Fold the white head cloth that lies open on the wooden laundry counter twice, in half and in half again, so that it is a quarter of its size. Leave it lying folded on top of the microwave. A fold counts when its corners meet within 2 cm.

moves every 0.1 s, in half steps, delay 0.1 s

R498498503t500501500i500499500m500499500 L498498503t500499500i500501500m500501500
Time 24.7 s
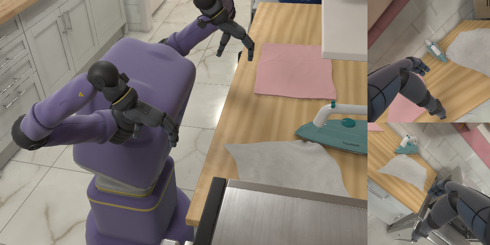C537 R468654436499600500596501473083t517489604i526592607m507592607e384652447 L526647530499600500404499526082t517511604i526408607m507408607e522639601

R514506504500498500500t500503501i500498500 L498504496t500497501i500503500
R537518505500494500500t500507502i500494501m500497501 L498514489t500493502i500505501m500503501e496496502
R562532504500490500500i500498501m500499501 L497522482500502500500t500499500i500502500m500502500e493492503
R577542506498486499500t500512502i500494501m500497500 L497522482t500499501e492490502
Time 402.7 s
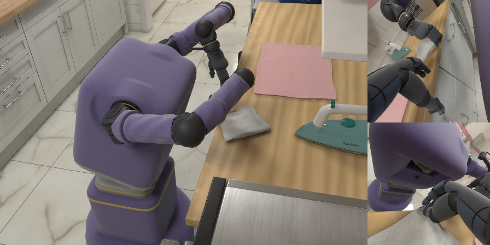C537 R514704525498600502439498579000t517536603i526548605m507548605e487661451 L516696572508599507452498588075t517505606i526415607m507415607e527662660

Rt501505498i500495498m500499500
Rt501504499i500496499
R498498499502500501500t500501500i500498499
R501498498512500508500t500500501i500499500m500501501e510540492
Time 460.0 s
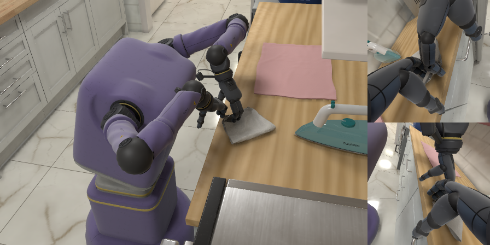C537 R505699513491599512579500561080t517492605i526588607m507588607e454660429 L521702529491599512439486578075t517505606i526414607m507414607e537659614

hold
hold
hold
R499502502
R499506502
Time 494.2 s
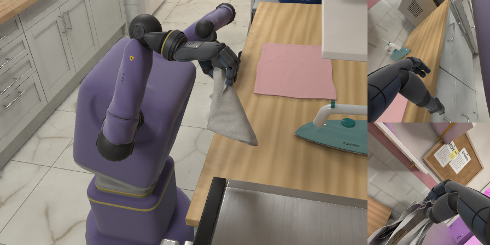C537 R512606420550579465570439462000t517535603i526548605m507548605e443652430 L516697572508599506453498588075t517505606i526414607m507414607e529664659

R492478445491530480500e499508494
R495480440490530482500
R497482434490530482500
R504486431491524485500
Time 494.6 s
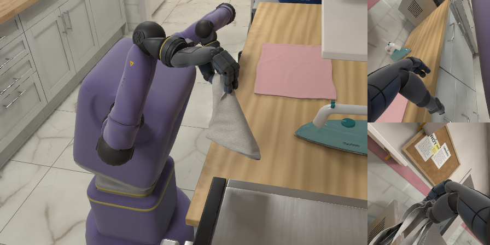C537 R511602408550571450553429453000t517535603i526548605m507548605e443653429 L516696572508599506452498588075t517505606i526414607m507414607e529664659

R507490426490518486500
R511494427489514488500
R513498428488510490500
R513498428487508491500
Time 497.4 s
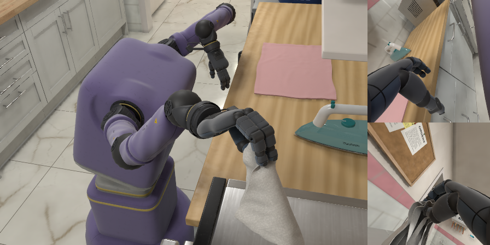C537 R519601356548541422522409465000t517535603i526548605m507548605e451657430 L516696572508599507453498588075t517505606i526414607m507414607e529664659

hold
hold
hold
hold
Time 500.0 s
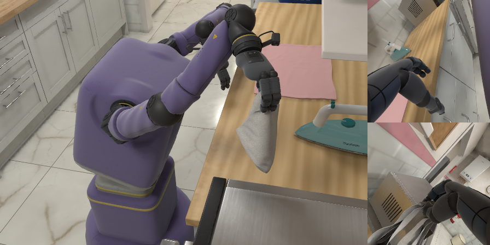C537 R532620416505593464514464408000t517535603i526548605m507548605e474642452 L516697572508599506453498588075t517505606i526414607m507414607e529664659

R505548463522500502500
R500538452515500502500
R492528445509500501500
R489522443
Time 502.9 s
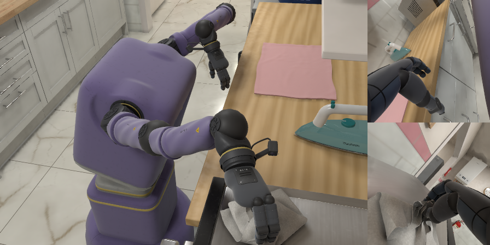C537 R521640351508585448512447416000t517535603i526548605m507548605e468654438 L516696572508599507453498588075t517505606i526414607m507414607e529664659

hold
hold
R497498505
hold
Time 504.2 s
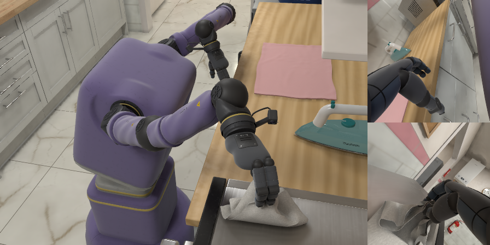C537 R522629364507585449513448415000t517535603i526548605m507548605e466651439 L516696572508599506452498588075t517505606i526414607m507414607e529664659

R502458568500502500500
R500460574500504500500
R500464574500504500500
R500466574502504501500
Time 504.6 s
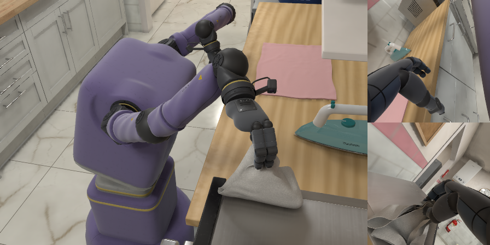C537 R523619381506585448511448415000t517535603i526548605m507548605e467646443 L516696572508599507453498588075t517505606i526414607m507414607e529664659

R500468574504504500500
R499476575509504501500
R499486575513504501500
R500498571519504503500
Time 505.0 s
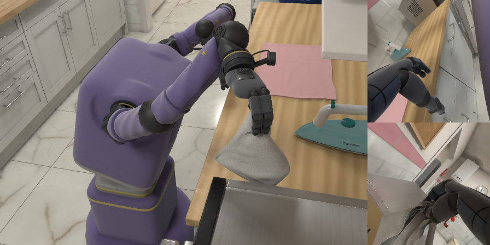C537 R524614394505587451509451413000t517535603i526548605m507548605e469643447 L516696572508599506453498588075t517505606i526414607m507414607e529664659

R500508564522504502500
R499512549521504501500
R498514537518502502500e505488518
R498514529516502501500e494484513
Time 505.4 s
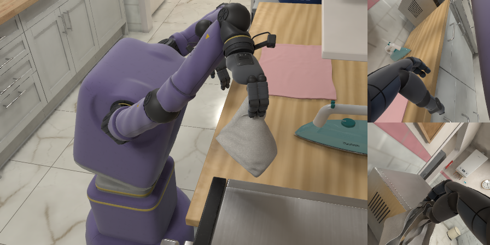C537 R525616408503593464506464407000t517535603i526548605m507548605e472639453 L516697572508599506453498588075t517505606i526414607m507414607e529664659

R496514528516502501500e484476514
R496524526521502501500e479474510
R494538520528504501500e480482506
R493550515531506500500e481488497
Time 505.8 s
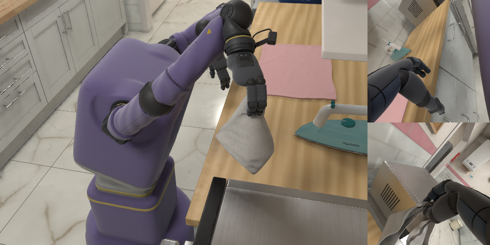C537 R525620414501597477505477403000t517535603i526548605m507548605e468635455 L516696572508599506452498588075t517505606i526414607m507414607e529664659

R493556507529506502500e483498489
R493552503528504501500e489504488
R494546501523502501500e492508486
R496530500514502500500e499508490
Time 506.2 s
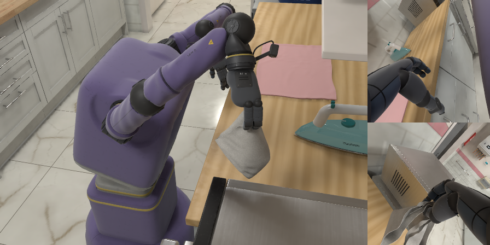C537 R524632417500600498501498400000t517535603i526548605m507548605e463633453 L516697572508599506453498588075t517505606i526414607m507414607e529664659

R496510502507500500500
hold
hold
R497498501
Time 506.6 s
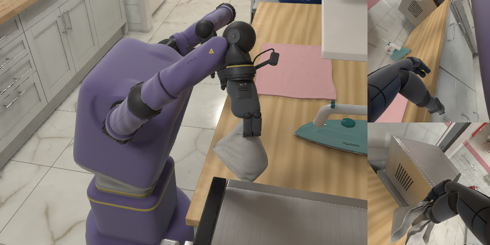C537 R523637417500600506500506400000t517535603i526548605m507548605e462634451 L516696572508599506452498588075t517505606i526414607m507414607e529664659

hold
hold
R498498499
hold
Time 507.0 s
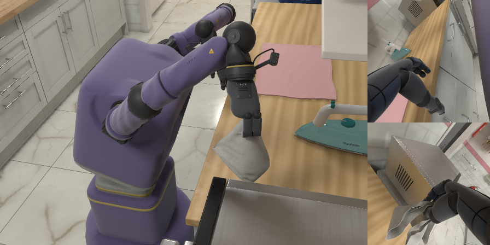C537 R523637417499600506500506400000t517535603i526548605m507548605e462634451 L516696572508599506453498588075t517505606i526414607m507414607e529664659

hold
hold
hold
hold
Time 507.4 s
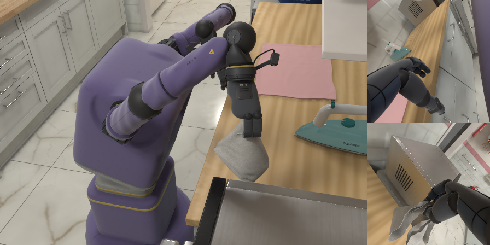C537 R524637416499600506500506400000t517535603i526548605m507548605e462634451 L516696572508599506453498588075t517505606i526414607m507414607e529664659

hold
hold
hold
R497498501
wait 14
R494498517497484498500
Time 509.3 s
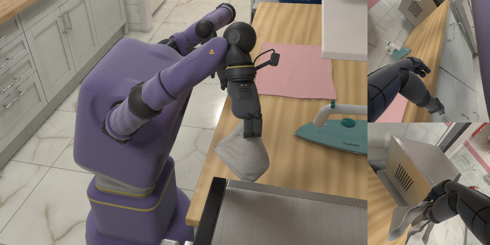C537 R524637416499600505500506400000t517535603i526548605m507548605e462634451 L516696572508599506453498588075t517505606i526414607m507414607e529664659

R491498532495466497500
R486500541493454496500
R487502546492450495500
R488502549492448495500
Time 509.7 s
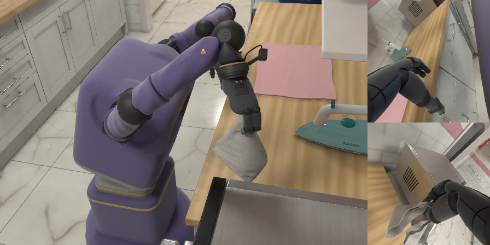C537 R522637423501600501527501404000t517535603i526548605m507548605e451637443 L516696572508599506453498588075t517505606i526414607m507414607e529664659

R488500549493446496500
R487502546493446496500e477528469
R487502546493448496500e489534469
R489502547495448497500e496534473
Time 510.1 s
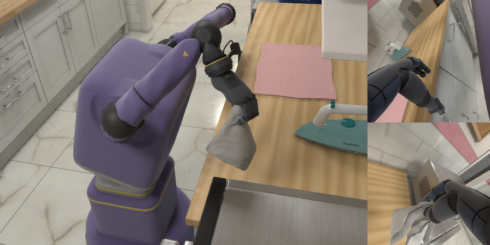C537 R521638432504600497559495419000t517535603i526548605m507548605e445641438 L516696572508599506453498588075t517505606i526414607m507414607e529664659

R490502546495446497500e501534477
R493502545497446498500
R496504543497448501500
R498504544499446502500
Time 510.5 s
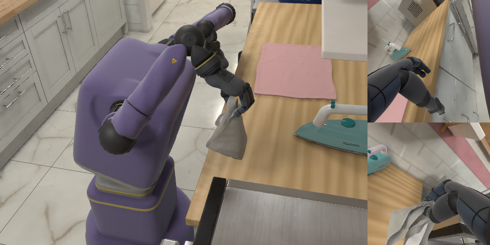C537 R519639443508600496588491454000t517535603i526548605m507548605e444649432 L516697572508599506453498588075t517505606i526414607m507414607e529664659

R499504542498446503500
R500504540498448503500
R502504542500448504500
R502506542500446504500e516506501
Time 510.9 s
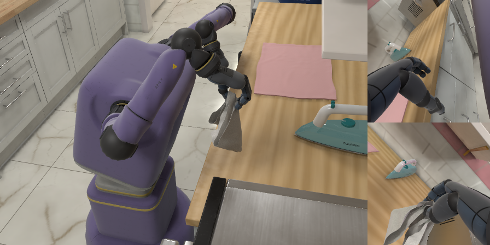C537 R520641452507600497599493492000t517535603i526548605m507548605e446651431 L516696572508599506452498588075t517505606i526414607m507414607e529664659

R502506542500446504500e518504502
R502504542501446503500e524504503
R501504543501446503500e527504506
R502506542500448504500
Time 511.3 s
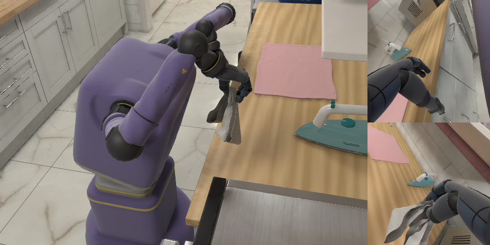C537 R520642460505600500596495528000t517535603i526548605m507548605e449652432 L516696572508599506453498588075t517505606i526414607m507414607e529664659

R502506542500448504500
R502506542498446503500
R502506542498446503500
R502508542495448504500e536492521
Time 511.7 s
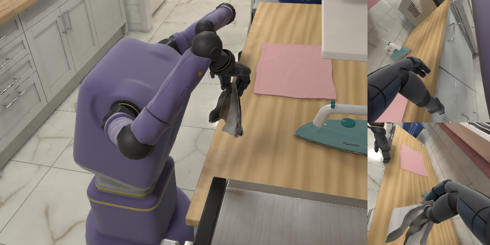C537 R521644469502600500577498564000t517535603i526548605m507548605e456652434 L516696572508599506452498588075t517505606i526414607m507414607e529664659

R505510541491448504500e538488526
R506510539489448502500e546492529
R509514539487448501500e549494531
R509514539486448500500
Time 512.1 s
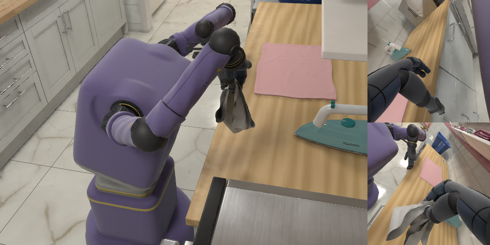C537 R523647478500600494542505591000t517535603i526548605m507548605e467650440 L516696572508599506452498588075t517505606i526414607m507414607e529664659

R509514539483450501500
R509514539483450501500
R509514539484450499500
R509514539484450499500
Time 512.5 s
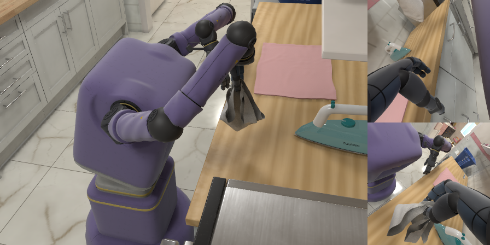C537 R525650485503599484509516598000t517535603i526548605m507548605e474649446 L516697572508599506453498588075t517505606i526414607m507414607e529664659

R507516538483448501500e533490545
R507516538483450501500e526484545
R507514538484450499500e517480544
R505514534484450495500e511478538
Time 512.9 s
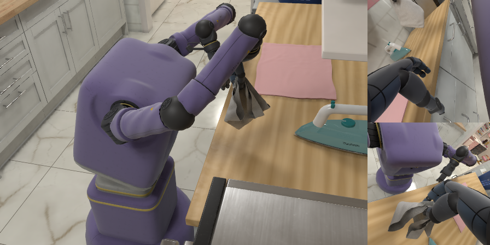C537 R528654493511596474471528592000t517535603i526548605m507548605e481647455 L516697572508599506452498588075t517505606i526414607m507414607e529664659

R503516528483450489500e509488527
R501516524482452484500e504488519
R499518521483454482500e494484510
R498516518482454479500e491488504
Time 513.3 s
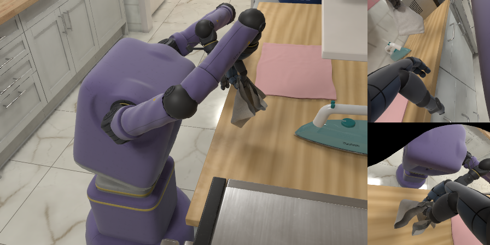C537 R530658500528591470443542571000t517535603i526548605m507548605e483643461 L516697572508599506453498588075t517505606i526414607m507414607e529664659

R498516515483454478500e497498498
R498516515483454478500e499502494
R498516515485458479500
R497512512489466484500
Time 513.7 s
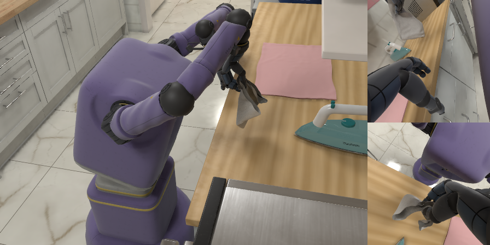C537 R530662503553580473431559541000t517535603i526548605m507548605e481641461 L516696572508599506452498588075t517505606i526414607m507414607e529664659

R498508506492476490500
R498502503496488495500
R499500502499496497500
R497498501
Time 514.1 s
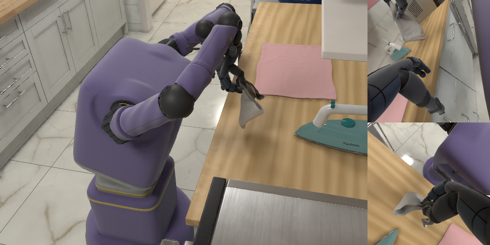C537 R531664506564574479430568523000t517535603i526548605m507548605e480642460 L516697572508599506453498588075t517505606i526414607m507414607e529664659

R497498501500500500500
hold
hold
hold
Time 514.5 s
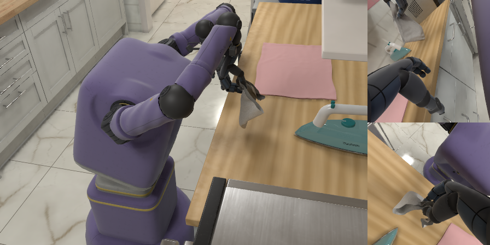C537 R531664506564574479430568523000t517535603i526548605m507548605e480642460 L516697572508599506452498588075t517505606i526414607m507414607e529664659

hold
hold
hold
hold
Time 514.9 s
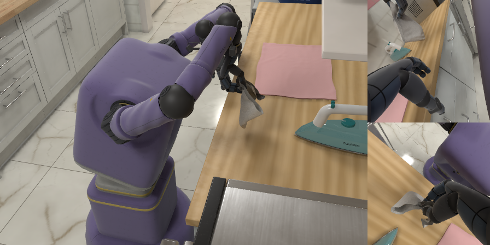C537 R531664506564574479430568523000t517535603i526548605m507548605e480642460 L516696572508599506453498588075t517505606i526414607m507414607e529664659

hold
hold
hold
hold
hold
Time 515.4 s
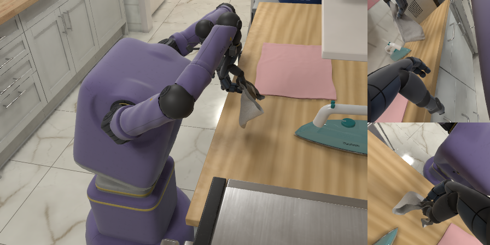C537 R531664506564574479430568523000t517535603i526548605m507548605e480642460 L516696572508599506453498588075t517505606i526414607m507414607e529664659

hold
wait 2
R519500493e503498507
R542502486e505494515
R550508485e512502515
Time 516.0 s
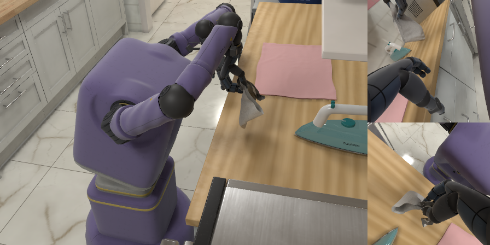C537 R533664505564574479430568523000t517535603i526548605m507548605e480642460 L516696572508599506453498588075t517505606i526414607m507414607e529664659

R544516487e519510512
R516528494499500497500
R485534502
R462534507498500496500
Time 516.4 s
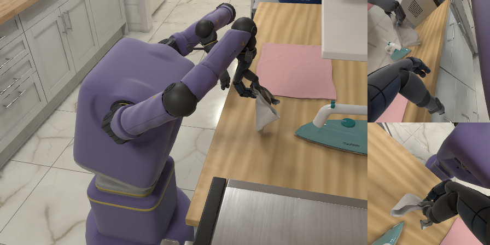C537 R541670503565573479431568523000t517535603i526548605m507548605e482643460 L516697572508599506453498588075t517505606i526414607m507414607e529664659

R455530511
R452528512499500497500
R452526512500500496500e486502481
R450528511499500494500
